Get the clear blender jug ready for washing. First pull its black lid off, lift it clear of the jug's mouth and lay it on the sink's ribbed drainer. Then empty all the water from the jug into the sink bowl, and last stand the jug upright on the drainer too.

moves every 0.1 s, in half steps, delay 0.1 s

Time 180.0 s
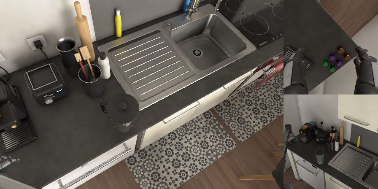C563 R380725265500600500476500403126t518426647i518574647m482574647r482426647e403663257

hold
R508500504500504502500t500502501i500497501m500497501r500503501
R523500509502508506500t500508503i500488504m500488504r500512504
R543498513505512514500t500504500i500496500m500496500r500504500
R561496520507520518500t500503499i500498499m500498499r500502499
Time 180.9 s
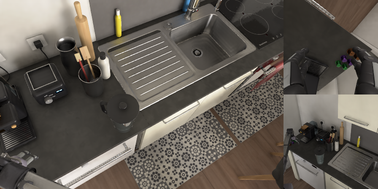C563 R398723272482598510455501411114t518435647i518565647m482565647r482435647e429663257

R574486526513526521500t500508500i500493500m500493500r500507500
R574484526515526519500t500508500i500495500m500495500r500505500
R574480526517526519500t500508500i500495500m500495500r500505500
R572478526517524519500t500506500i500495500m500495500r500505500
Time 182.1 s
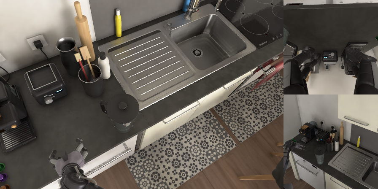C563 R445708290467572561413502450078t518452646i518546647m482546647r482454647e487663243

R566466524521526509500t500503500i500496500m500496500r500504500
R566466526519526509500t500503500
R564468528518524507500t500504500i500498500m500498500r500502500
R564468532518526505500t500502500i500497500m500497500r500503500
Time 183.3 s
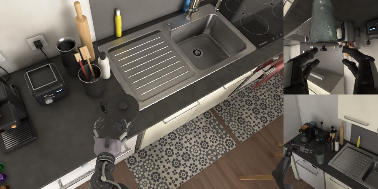C563 R488688311507540591400500507065t518459646i518541646m482541646r482459646e506663243

R521490513506510500500
R508494506
hold
hold
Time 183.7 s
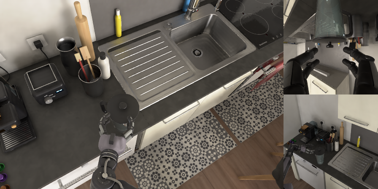C563 R493686314512537592401500513065t518459646i518541646m482541646r482459646e507663245

R500500502t500501500i500499500m500499500r500501500
R501502510498500500500t500503500i500496500m500496500r500504500
R505504522t500507499i500490499m500490499r500510499
R508506538496500500500t500504500i500496500m500496500r500504500
R509508550496500500500t500505500i500494500m500494500r500506500
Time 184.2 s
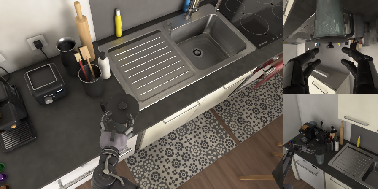C563 R494686317513538592401500514055t518464646i518535646m482535646r482465646e507663247

R507508552496500500500t500501501i500499501m500499501r500501501
R507508546496498500500t500502500i500496500m500496500r500504500
R506506538496498500500t500507499i500489498m500489498r500511498
R506506530t500501500i500499500m500499500r500501500
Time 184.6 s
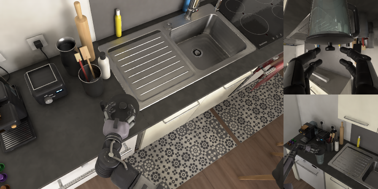C563 R495688329512541590401500513045t518468646i518529646m482529646r482471646e508663259

R503504524498500500500t500504499i500495499m500494499r500506499
R503504520498502502500t500499501i500504501m500504501r500496501
R503502512
R500500504500500500500
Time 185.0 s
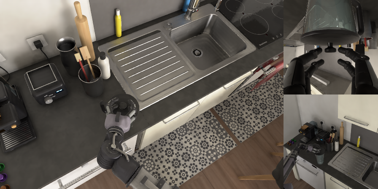C563 R496689333512542590401500514044t518470647i518529646m482529646r482471646e508663263

hold
Rt500505500i500495500m500495500r500505500
Ri500495500m500495500r500505500
Rt500506500i500495500m500495500r500505500
Rt500506500i500495500m500495500r500505500
